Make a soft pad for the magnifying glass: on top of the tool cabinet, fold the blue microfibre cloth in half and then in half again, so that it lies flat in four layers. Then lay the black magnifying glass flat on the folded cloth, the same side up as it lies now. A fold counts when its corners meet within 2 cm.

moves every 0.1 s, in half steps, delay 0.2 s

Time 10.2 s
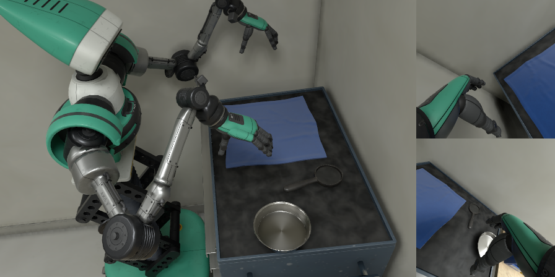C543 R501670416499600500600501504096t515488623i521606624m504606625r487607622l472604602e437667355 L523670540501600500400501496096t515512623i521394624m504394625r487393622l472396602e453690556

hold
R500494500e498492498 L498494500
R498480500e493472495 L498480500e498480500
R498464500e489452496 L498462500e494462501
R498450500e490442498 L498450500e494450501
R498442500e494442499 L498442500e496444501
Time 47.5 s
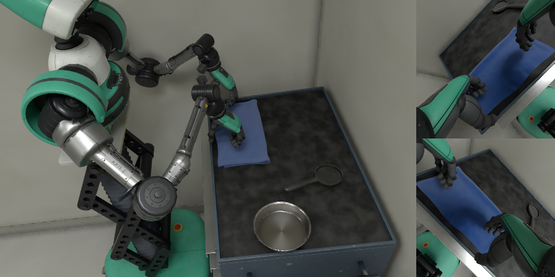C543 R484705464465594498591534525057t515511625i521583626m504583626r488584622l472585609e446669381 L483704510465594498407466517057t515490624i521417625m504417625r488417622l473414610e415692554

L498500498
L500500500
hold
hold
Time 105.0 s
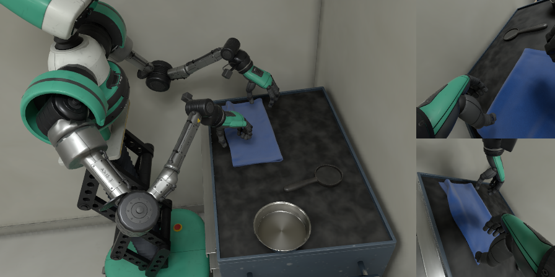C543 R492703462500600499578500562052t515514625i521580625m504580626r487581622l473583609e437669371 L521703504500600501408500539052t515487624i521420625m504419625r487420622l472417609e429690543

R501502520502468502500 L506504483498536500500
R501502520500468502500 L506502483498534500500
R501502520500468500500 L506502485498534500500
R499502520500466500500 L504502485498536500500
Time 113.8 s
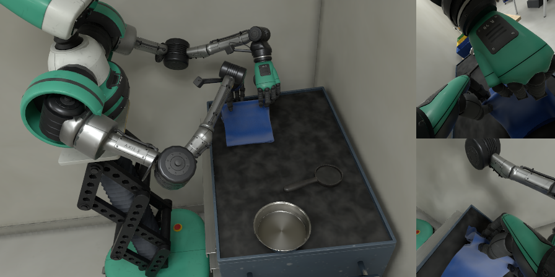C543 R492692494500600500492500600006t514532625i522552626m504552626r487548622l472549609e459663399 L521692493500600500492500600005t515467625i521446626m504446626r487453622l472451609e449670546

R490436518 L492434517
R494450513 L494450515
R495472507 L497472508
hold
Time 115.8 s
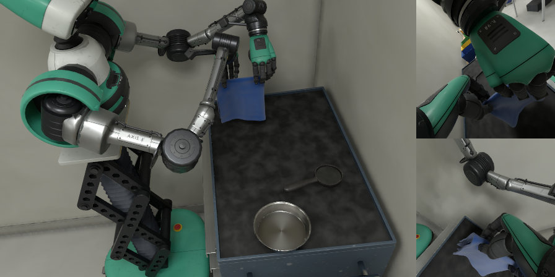C543 R490674499500600500492500600005t514532625i522552626m504552626r487548623l472549609e463655404 L518673497500600500493500600005t515466625i521446626m504446626r487453622l472451609e452664549

hold
hold
hold
hold
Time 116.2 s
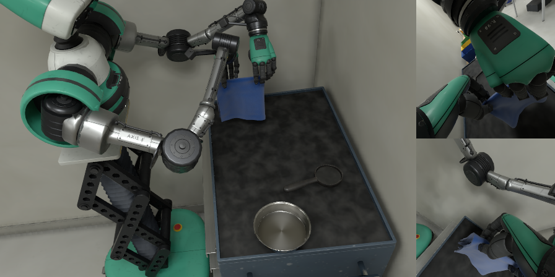C543 R490674499500600500492500600005t514532625i522552626m504552626r487548623l472549609e463655404 L518673497500600500493500600005t515466625i521446626m504446626r487453622l472451609e452664549

hold
hold
hold
hold
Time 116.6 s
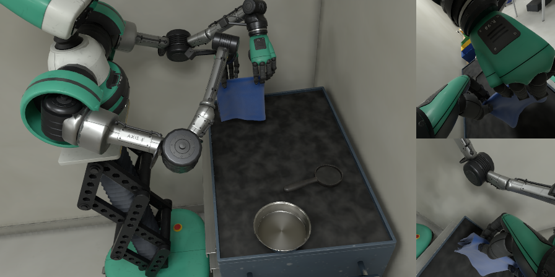C543 R490674499500600500492500600005t514532625i522552626m504552626r487548623l472549609e463655404 L518673497500600500493500600005t515466625i521446626m504446626r487453622l472451609e452664549

hold
hold
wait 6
R501516490 L502514490
R501532478 L503530477
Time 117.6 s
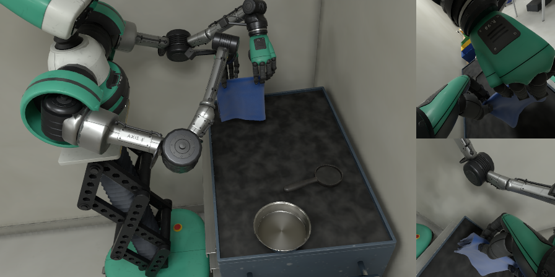C543 R490674499500600500492500600005t514532625i522552626m504552626r487548623l472549609e463655404 L518673497500600500493500600005t515466625i521446626m504446626r487453622l472451609e452664549

R501540465 L503540465
R502540457 L504542459
R503538453 L503538455
R503536453 L503534455
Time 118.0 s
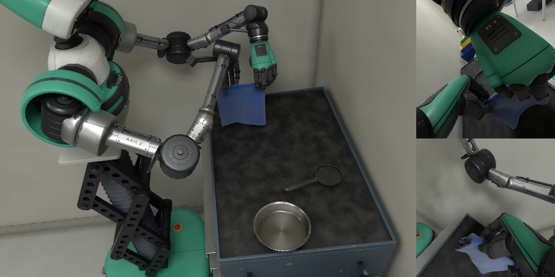C543 R490679495500600500492500600005t514532625i522552626m504552626r487548623l472549609e461658400 L519679494500600500493500600005t515466625i521446626m504446626r487453622l472451609e452666547

R503534453 L503532455e503504481
R503534451 L503534453e504498489
R503534451 L503534451e504498487
R503536451 L503534451
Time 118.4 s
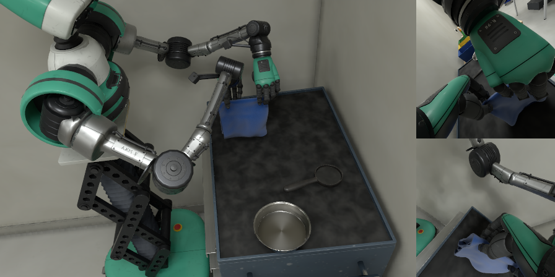C543 R491687486500600500492500600005t514532625i522552626m504552626r487548623l472549609e457661392 L519686484499600501493499600005t515466625i521446626m504446626r487453622l472451609e452668542

R503536449 L505534451
R503538449 L503536451
R503538449 L503538451
R503540451 L503540453
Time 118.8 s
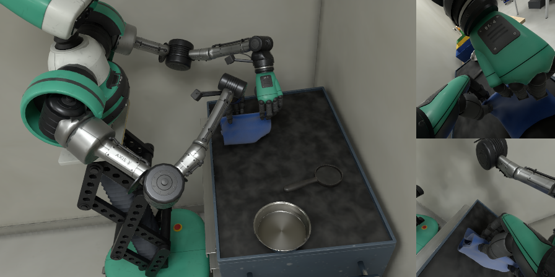C543 R492694475500600500492500600005t514532625i522552626m504552626r487548623l472549609e452664384 L520694473499600500493500600005t515466625i521446626m504446626r487453622l472451609e453668537

R503540451e475500467 L503540453
R503542453 L503542455
R503540455 L504542457
R502540459 L502540461
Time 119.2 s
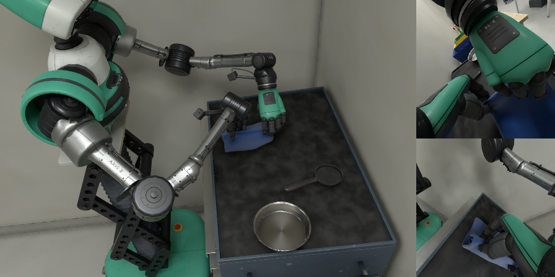C543 R492703465500600500492500600005t514532625i522552626m504552626r487548623l472549609e446665377 L521702463499600500493500600005t515466625i521446626m504446626r487453622l472451609e453668530

R501534467 L501532467
R501526478 L500526476
R500514488 L500514488e503494495
hold
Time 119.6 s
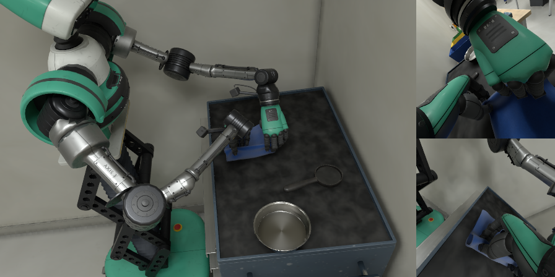C543 R493711456500600500492500600005t514532625i522552626m504552626r487548623l472549609e441666372 L522711455499600500492500600005t515466625i521446626m504446626r487453622l472451609e453668523

hold
hold
L500498500m500505497r500499500
L500496500t501492497i500500499m500496499r499491501l497492502
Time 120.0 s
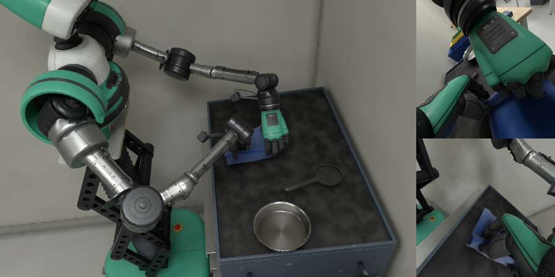C543 R493713455500600500492500600005t514532625i522552626m504552626r487548622l472549609e440666372 L522713453500600500492500600005t515466625i521446626m504446626r487453622l472451609e453667523

L500494502t500511500i500485501m500481501r499477502l498478503
L503488504t500524500i500475500m500472500r499466501l499468501
L503474510t500527499i500472498m500479499r500472499l502475499
L503464520498502500500t500517499i500482498m500486498r502485498l502486498
